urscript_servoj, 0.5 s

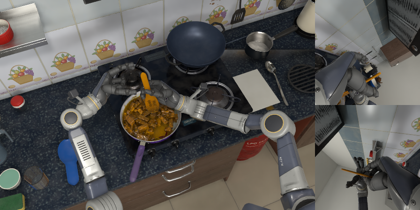R joints 12 94 -125 51 -92 -57 -37, 668 57 407, -17 80 57, 98 22 -1, 0, tips 15 46 121, 32 60 127, 4 55 126, -12 51 121, -24 53 107. L joints 20 81 -26 35 115 -71 25, 687 99 476, -25 -96 9, -97 25 0, 93, tips 14 7 124, 23 -101 125, 6 -101 126, -9 -40 66, -21 -39 60. Torso joints 602. Base. Camera 42 237 1351, 50 -17 -85, -36 -93 -2
servoj([0.2060, 1.6326, -2.1835, 0.8982, -1.6123, -1.0026, -0.6527]) # right
rq_move(255) # right
set_thumb([0.015, 0.046, 0.121]) # right
set_index([0.032, 0.060, 0.127]) # right
set_middle([0.004, 0.055, 0.126]) # right
set_ring([-0.012, 0.051, 0.121]) # right
set_little([-0.024, 0.053, 0.107]) # right
servoj([0.3443, 1.4095, -0.4608, 0.6133, 2.0045, -1.2412, 0.4385]) # left
rq_move(7) # left
set_thumb([0.014, 0.007, 0.124]) # left
set_index([0.023, -0.101, 0.125]) # left
set_middle([0.006, -0.101, 0.126]) # left
set_ring([-0.009, -0.040, 0.066]) # left
set_little([-0.021, -0.039, 0.060]) # left
set_torso([0.602])
set_base([0.000, 0.000, 0.0000])

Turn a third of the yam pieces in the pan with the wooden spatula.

rq_move(254) # right
set_thumb([0.018, 0.069, 0.108]) # right
set_index([0.026, 0.047, 0.124]) # right
set_middle([0.004, 0.055, 0.125]) # right
set_little([-0.023, 0.050, 0.106]) # right
servoj([0.3276, 1.3723, -0.4719, 0.7133, 1.9759, -1.1808, 0.4964]) # left
rq_move(91) # left
set_thumb([0.015, -0.010, 0.125]) # left
set_index([0.023, -0.083, 0.126]) # left
set_middle([0.006, -0.084, 0.126]) # left
set_ring([-0.010, -0.041, 0.065]) # left
set_base([0.000, 0.000, -0.0002])
